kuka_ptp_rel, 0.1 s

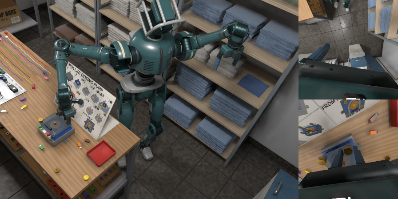R joints 90 125 -107 115 -98 74 -111, 173 -559 974, 1 -1 -100, 98 21 1, 32. L joints 141 41 -102 84 127 -116 48, 398 232 1390, 0 0 -100, 0 100 0, 110. Torso joints 493. Base. Camera 1167 -655 2206, -59 36 -72, 40 91 12

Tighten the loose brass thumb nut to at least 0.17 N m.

R: PTP_REL {A1 -0.13, A2 -0.12, A3 -0.11, A4 -0.06, A5 -0.08, A6 -0.24, A7 -12.62}
L: PTP_REL {A1 -0.08, A2 -0.05, A3 -0.03, A4 -0.02, A5 -0.04, A6 0.06, A7 -0.02}
